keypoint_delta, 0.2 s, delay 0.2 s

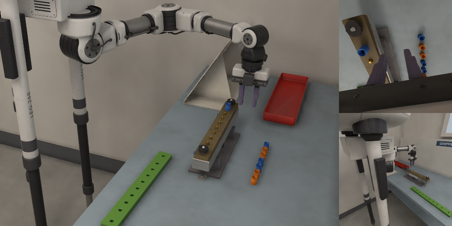R 276 644 1286, 1 100 1, 93 -1 -36, 33. Base. Camera 797, 1 47 88, 100 -3 0

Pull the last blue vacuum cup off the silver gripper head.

R445519538497500499497501499 B500500500
